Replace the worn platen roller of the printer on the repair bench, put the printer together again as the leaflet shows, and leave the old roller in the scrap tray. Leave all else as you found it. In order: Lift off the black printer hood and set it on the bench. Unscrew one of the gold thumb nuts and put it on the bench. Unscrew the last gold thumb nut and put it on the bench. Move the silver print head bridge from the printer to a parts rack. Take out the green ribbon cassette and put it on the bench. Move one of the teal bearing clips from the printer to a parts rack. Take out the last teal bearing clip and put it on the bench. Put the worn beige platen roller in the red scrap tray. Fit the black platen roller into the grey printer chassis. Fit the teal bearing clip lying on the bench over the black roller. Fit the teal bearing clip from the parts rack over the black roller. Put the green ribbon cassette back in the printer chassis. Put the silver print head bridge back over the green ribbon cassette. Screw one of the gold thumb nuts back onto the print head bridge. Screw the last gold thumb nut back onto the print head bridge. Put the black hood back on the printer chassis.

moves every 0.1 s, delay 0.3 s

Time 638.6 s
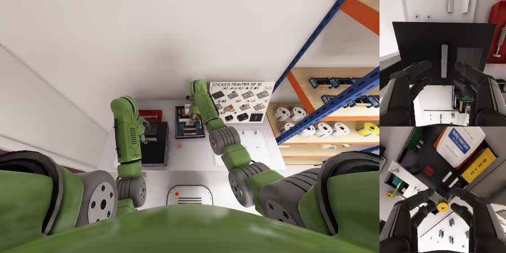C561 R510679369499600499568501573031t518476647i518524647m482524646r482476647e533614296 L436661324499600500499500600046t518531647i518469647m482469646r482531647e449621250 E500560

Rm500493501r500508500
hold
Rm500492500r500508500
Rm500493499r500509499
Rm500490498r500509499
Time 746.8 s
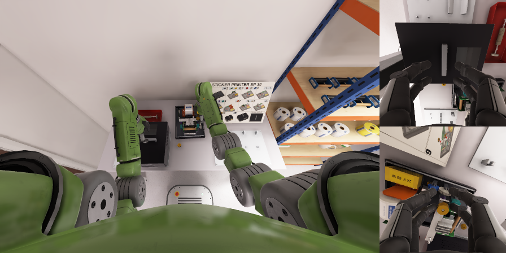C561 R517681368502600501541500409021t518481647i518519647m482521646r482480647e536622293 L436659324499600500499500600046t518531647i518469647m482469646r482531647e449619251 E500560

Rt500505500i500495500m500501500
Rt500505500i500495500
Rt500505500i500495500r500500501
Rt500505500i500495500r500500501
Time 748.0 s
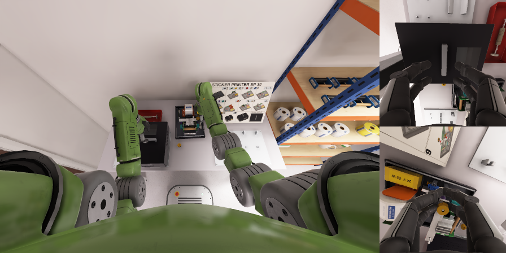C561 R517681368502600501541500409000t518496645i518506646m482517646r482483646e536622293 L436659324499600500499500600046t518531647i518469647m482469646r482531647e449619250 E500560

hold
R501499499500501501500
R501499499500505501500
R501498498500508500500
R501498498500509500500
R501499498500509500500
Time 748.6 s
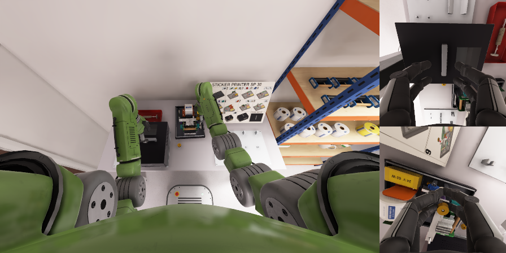C561 R517681368501600501540501408000t518497645i518506646m482517646r482483646e536622293 L436659324499600500499500600046t518531647i518469647m482469646r482531647e449619250 E500560

R501499498500510500500
R501499497500510500500
R501499498500509500500
R501499498500509500500
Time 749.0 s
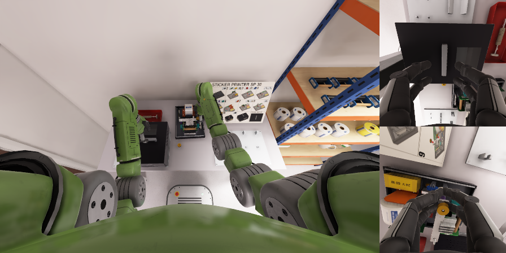C561 R517681367501600501528500404000t518497645i518506646m482517646r482484646e536622293 L436659324499600500499500600046t518531647i518469647m482469646r482531647e449619251 E500560

R501499497500509500500
R501499497500509500500
R501499497500509500500
R501499497500509500500
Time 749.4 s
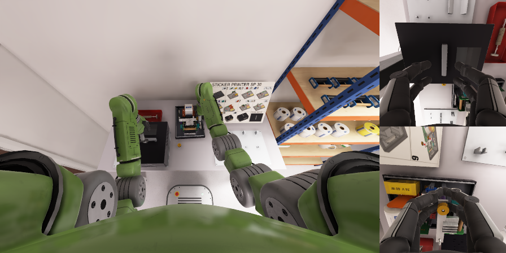C561 R517681367502600501515500401000t518497645i518506646m482517646r482484646e536623292 L436659324499600500499500600046t518531647i518469647m482469646r482531647e449619251 E500560

R501498497500509500500
R501498497500509500500
R500498497500510500500
R500499498500509500500
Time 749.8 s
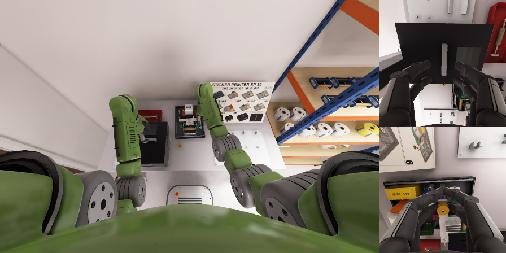C561 R517681366502600500503500400000t518497645i518506646m482517646r482483646e537623292 L436659324499600500499500600046t518531647i518469647m482469646r482531647e449619250 E500560

R500499498500509500500
R500499498500509500500
R500499498501509500500
R500499498501509501500
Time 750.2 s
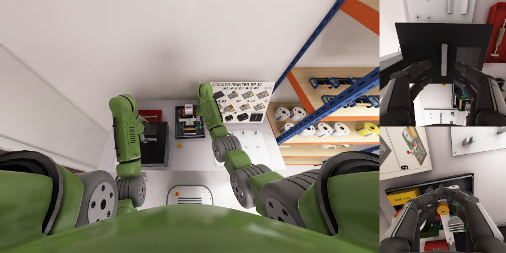C561 R517681366502600500490500401000t518497645i518506646m482517646r482484646e536624291 L436659324499600500499500600046t518531647i518469647m482469646r482531647e449619250 E500560

R500499498500509501500
R500499498500508500500
hold
hold
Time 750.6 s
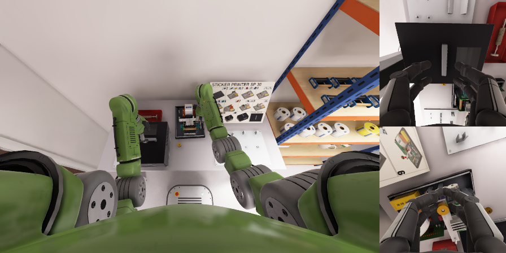C561 R517681365502600500477501403000t518497645i518506646m482517646r482484646e537625291 L436659324499600500499500600046t518531647i518469647m482469646r482531647e449619251 E500560

Rt500528480
Rt500519487i500469478m500465481r500535480
Rt500499497i500493494m500486494r500514494
Rt500483501i500514500m500504500r500496500
Rt500482502i500519502m500507501r500493501
Ri500517503m500507501r500492501
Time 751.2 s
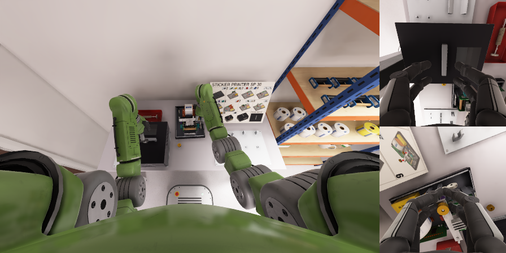C561 R517681365502600500472501404000t518496645i518506646m482517646r482483646e537625291 L436659324499600500499500600046t518531647i518469647m482469646r482531647e449619251 E500560

Ri500509501r500495501
Rm500501500r500499500
R501499499
hold
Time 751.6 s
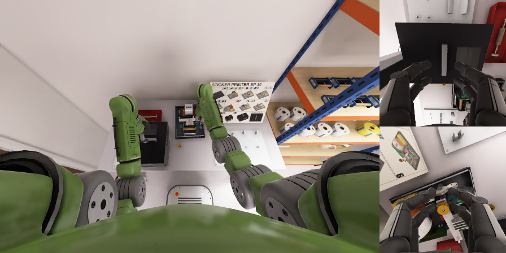C561 R517681365502600500472501404026t518478646i518520647m482523647r482478647e537625291 L436659324499600500499500600046t518531647i518469647m482469646r482531647e449619251 E500560

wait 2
R500499499500497500500
R501499500500489500500
R501499502500482500500
R501499502500480500500
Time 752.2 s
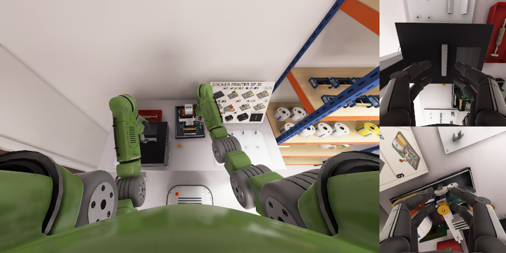C561 R517681365502600500472501404030t518477647i518523646m482524647r482476647e537625291 L436659324499600500499500600046t518531647i518469647m482469646r482531647e449619251 E500560

R500499502500480500500
R500499501500480500500
R500499501500480501500
R500499502500480501500
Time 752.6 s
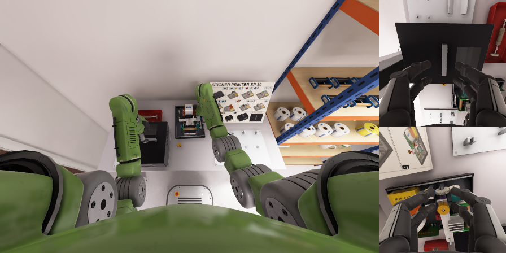C561 R517681366502600501496501400031t518477647i518523646m482524647r482476647e536624291 L436659324499600500499500600046t518531647i518469647m482469646r482531647e449619251 E500560

R500500502500480500500
R499499502500480500500
R499499501500484500500
R500498500500492500500
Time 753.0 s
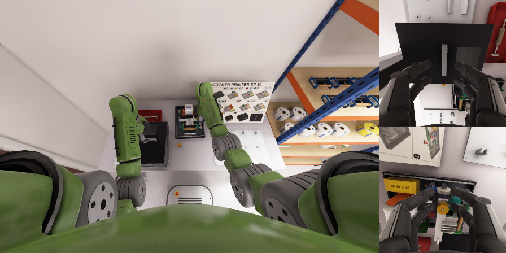C561 R517681367501600501524500403031t518477647i518523646m482524647r482476647e536623292 L436659324499600500499500600046t518531647i518469647m482469646r482531647e449619251 E500560

hold
hold
hold
hold
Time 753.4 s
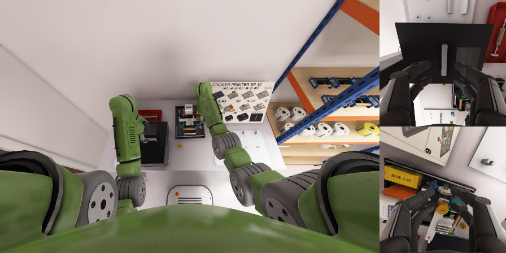C561 R516681368501600500542500409031t518477647i518523646m482524647r482476647e536621293 L436659324499600500499500600046t518531647i518469647m482469646r482531647e449619250 E500560

hold
R501499500
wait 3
Rt500505500i500495500m500495500r500505500
hold
Rt500505500i500495500m500495500r500505500
R501500499t500505500i500495500m500495500r500505500
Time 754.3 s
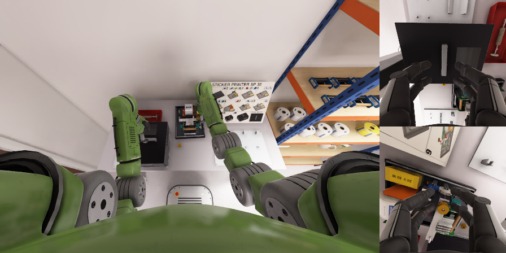C561 R517681368501600500541500409031t518477647i518523646m482524647r482476647e536621294 L436659324499600500499500600046t518531647i518469647m482469646r482531647e449619251 E500560

Rt500505500i500495500m500495500r500506500
Rt500505500i500495500m500500499r500501500
Rt500505500i500495500m500500499r500500499
Rt500505500i500495500
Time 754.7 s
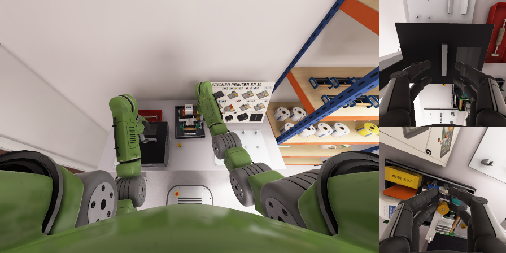C561 R517681368501600501541500409018t518483647i518518647m482519647r482481647e536621294 L436659324499600500499500600046t518531647i518469647m482469646r482531647e449619251 E500560

Rt500505500i500495500
Rt500505500i500495500
Rt500505500i500495500
Rt500501500i500499500r500501500
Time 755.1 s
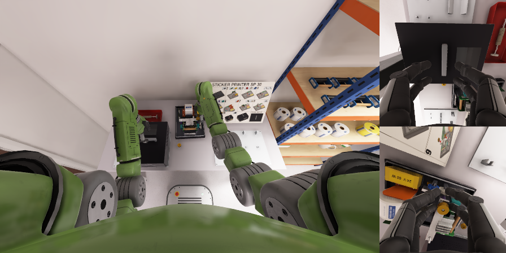C561 R517681368501600500541500409006t518490647i518512647m482520647r482481647e536621294 L436659324499600500499500600046t518531647i518469647m482469646r482531647e449619251 E500560

Rt500508496i500488494m500487496r500513496
Rt500518489i500473484m500472487r500529487
Rt500527481i500462471m500459475r500541474
Rt500528479i500460468m500457472r500543471
hold
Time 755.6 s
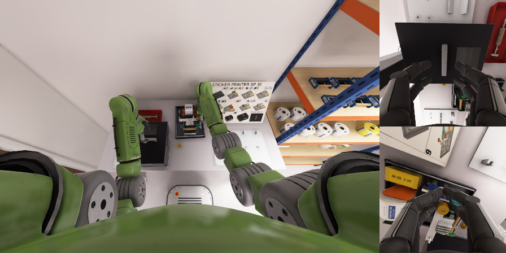C561 R517681368501600501541500409000t518495646i518507646m482518646r482482646e536621294 L436659324499600500499500600046t518531647i518469647m482469646r482531647e449619251 E500560

Rt501527481m500458473r500542472
hold
hold
Rt500527481
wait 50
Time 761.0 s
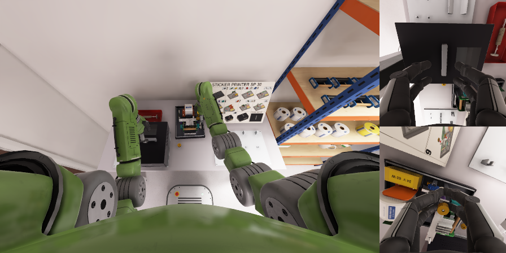C561 R517681368501600501541500409000t518497645i518506645m482517646r482484646e536621293 L436659324499600500499500600046t518531647i518469647m482469646r482531647e449619250 E500560

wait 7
R501498498500501500500
R501498498500504500500
R501498497500507500500
R501498497500509500500
R501498497500510500500
R501498497500509500500
R501498497500509500500
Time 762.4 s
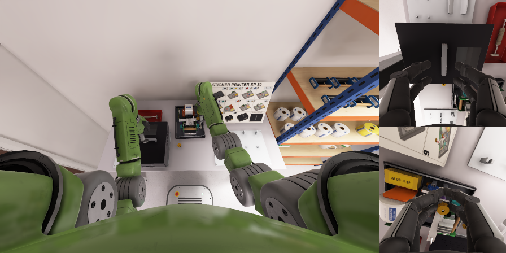C561 R517681368502600500536500407000t518497645i518506645m482517646r482484646e536622293 L436659324499600500499500600046t518531647i518469647m482469646r482531647e449619250 E500560

R501498497500509500500
R501498497501509501500
R501498497501509501500
R501498497500509500500
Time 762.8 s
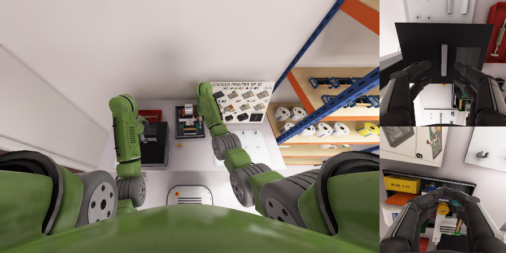C561 R517681367502600500524500403000t518497645i518506645m482517646r482484646e536622293 L436659324499600500499500600046t518531647i518469647m482469646r482531647e449619250 E500560

R501498497500509500500
R500498497500509500500
R500498497500509500500
R500498497500509500500
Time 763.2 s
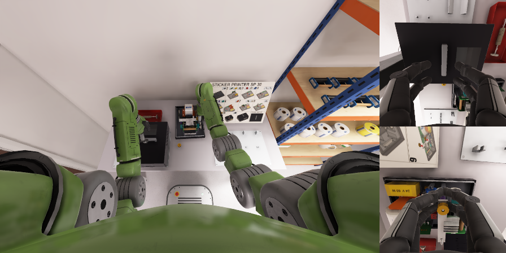C561 R517681366502600501511500401000t518497645i518506645m482517646r482484646e536623292 L436659324499600500499500600046t518531647i518469647m482469646r482531647e449619250 E500560

R500499497500510501500
R500499497500510501500
R500498497500509500500
R500498497500509500500
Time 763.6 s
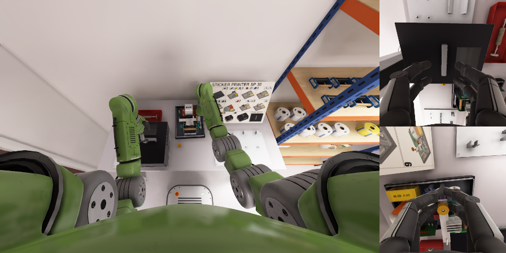C561 R517681366502600500498501400000t518497645i518506645m482517646r482484646e536624291 L436659324499600500499500600046t518531647i518469647m482469646r482531647e449619250 E500560

R500498498500509500500
R500498498500509500500
R500498498501509500500
R500498498501508500500
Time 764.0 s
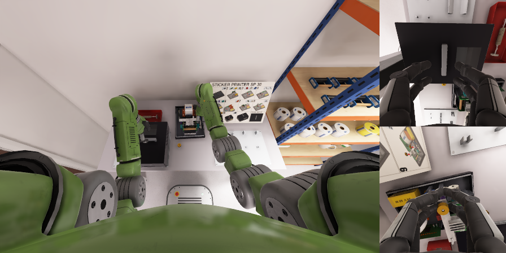C561 R517681365502600500485500401000t518497645i518506645m482517646r482484646e536624291 L436659324499600500499500600046t518531647i518469647m482469646r482531647e449619250 E500560

hold
hold
hold
hold
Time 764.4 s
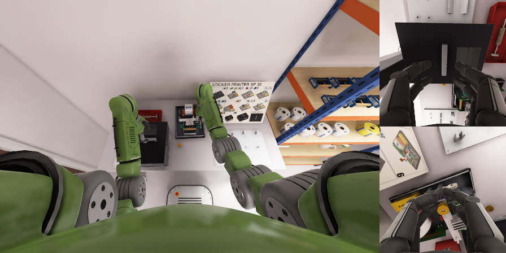C561 R517681365502600500473501404000t518497645i518506645m482517646r482484646e537625290 L436659324499600500499500600046t518531647i518469647m482469646r482531647e449619251 E500560

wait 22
Rt500526481i500461469
Rt500518488i500470479m500466481r500534481
Rt500498497i500493494m500486494r500514494
Rt500483501i500514501m500503500r500496500
Rt500482502i500519502m500506501r500493501
Rm500506501r500492501
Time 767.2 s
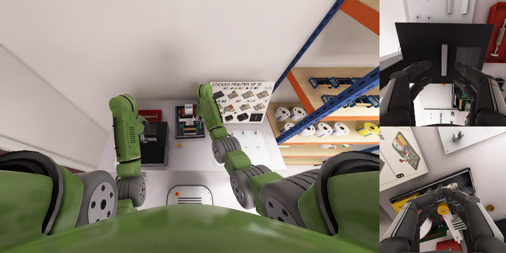C561 R517681365502600500472501404000t518496645i518505645m482517646r482484646e536625290 L436659324499600500499500600046t518531647i518469647m482469646r482531647e449619251 E500560

Rm500505501
Rm500502500r500498500
Rm500499500
Rm500499500r500501500
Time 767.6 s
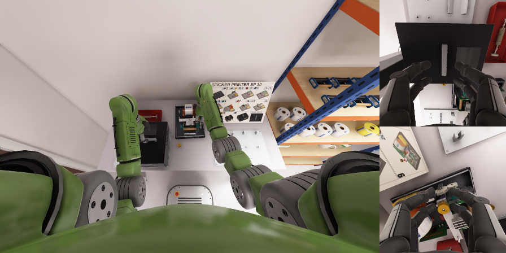C561 R517681365502600501472501404028t518477646i518522646m482523647r482477647e537625291 L436659324499600500499500600046t518531647i518469647m482469646r482531647e449619251 E500560

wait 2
R501499499500497500500
R501499500500491500500
R501499501500486500500
R501499502500483500500
R501499502500483500500
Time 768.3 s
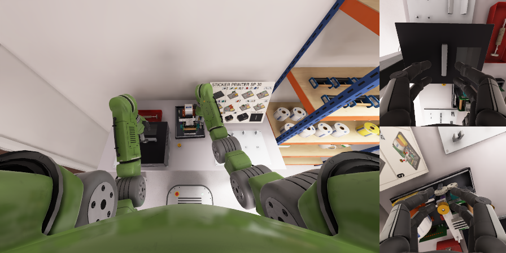C561 R517681365502600500473501404031t518477646i518524646m482524647r482476647e537625290 L436659324499600500499500600046t518531647i518469647m482469646r482531647e449619251 E500560

R500499502500483500500
R500500501500483501500
R500500501500483501500
R501499501500483500500
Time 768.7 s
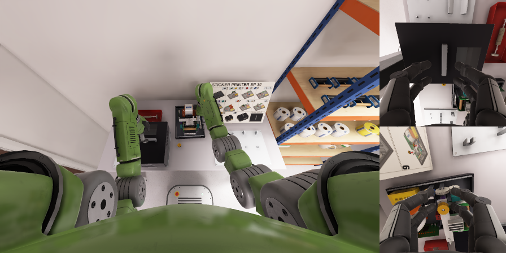C561 R517681366502600501495501400031t518477646i518524646m482524647r482476647e536624291 L436659324499600500499500600046t518531647i518469647m482469646r482531647e449619251 E500560

R500499502500483500500
R500499502500486500500
R500499501
hold
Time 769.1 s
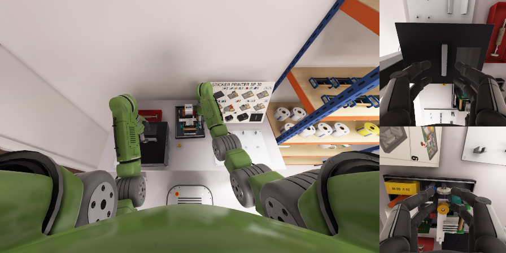C561 R517681367501600501519500402031t518477646i518524646m482524647r482476647e536623292 L436659324499600500499500600046t518531647i518469647m482469646r482531647e449619251 E500560

hold
R500499498
R500499497
hold
hold
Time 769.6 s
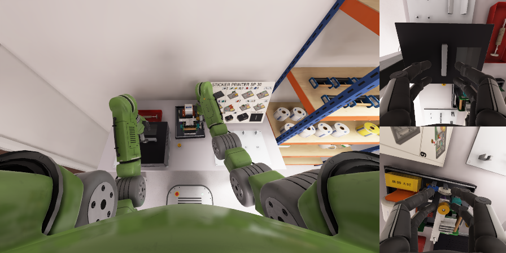C561 R517681368501600501531500405031t518477646i518524646m482524647r482476647e536622293 L436659324499600500499500600046t518531647i518469647m482469646r482531647e449619250 E500560

hold
Rt500505500i500496500m500494500r500505500
hold
Rt500505500i500496500m500494500r500505500
Rt500505500i500496500m500494500r500505500
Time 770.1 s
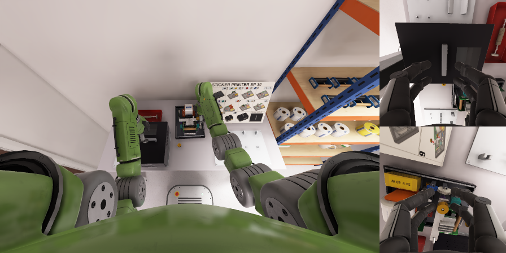C561 R517681367501600501531500405031t518477646i518524646m482524647r482477647e536622293 L436659324499600500499500600046t518531647i518469647m482469646r482531647e449619251 E500560

Rt500505500i500496500m500499499r500501499
Rt500505500i500496500m500500499r500500499
Rt500505500i500496500
Rt500505500i500496500
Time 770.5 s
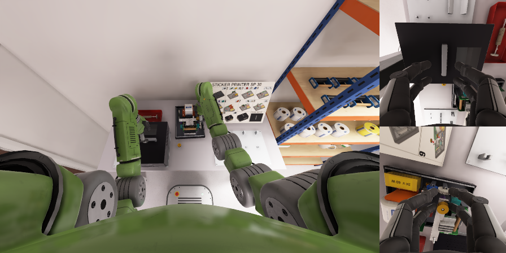C561 R517681367501600501531500405018t518484646i518518646m482518647r482481647e536622293 L436659324499600500499500600046t518531647i518469647m482469646r482531647e449619251 E500560

Rt500505500i500496500
Rt500505500i500496500
Rt500505500i500496500
Ri500496500
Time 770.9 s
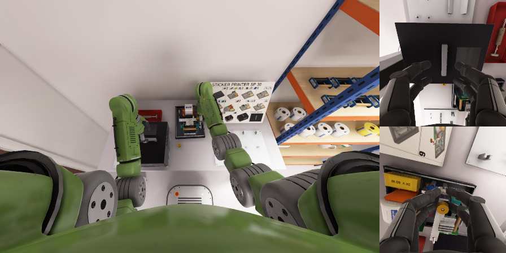C561 R517681367501600501531500405007t518490646i518514646m482519647r482480646e536622293 L436659324499600500499500600046t518531647i518469647m482469646r482531647e449619251 E500560

Ri500496500
Ri500495500
Ri500495500
Rt500505498i500493497m500493498r500507498
Rt500516491i500478487m500477490r500523490
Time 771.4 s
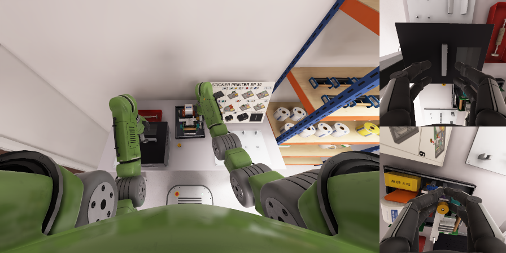C561 R517681367501600501531500405000t518495647i518510647m482519647r482480646e536622293 L436659324499600500499500600046t518531647i518469647m482469646r482531647e449619251 E500560

Rt500528482i500463473m500461478r500538479
Rt500534474i500456461m500453466r500547467
Ri500456462m500454467
Rr500546468
hold
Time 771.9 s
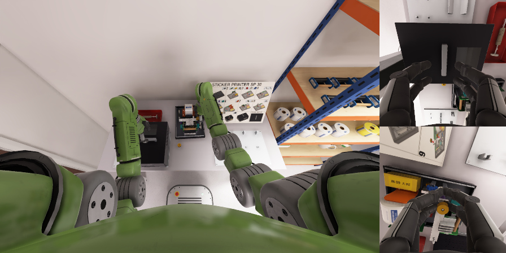C561 R517681367501600501531500405000t518497646i518506646m482516646r482483645e536622293 L436659324499600500499500600046t518531647i518469647m482469646r482531647e449619250 E500560

Rt500532476
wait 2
R501498498500502500500
R501498498500505500500
R501498497500508500500
R501498497500509500500
R501498497500509500500
R501498498500509500500
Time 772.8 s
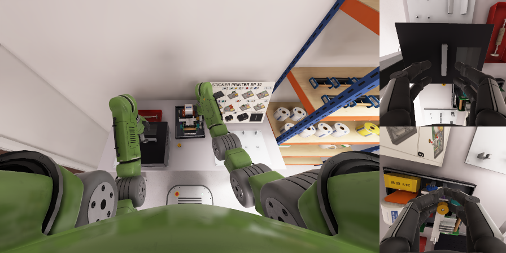C561 R517681367502600501528500404000t518498645i518506646m482516646r482483645e536622292 L436659324499600500499500600046t518531647i518469647m482469646r482531647e449619250 E500560

R501498497500510500500
R500498497500510500500
R500499498500508501500
R500498498500506501500
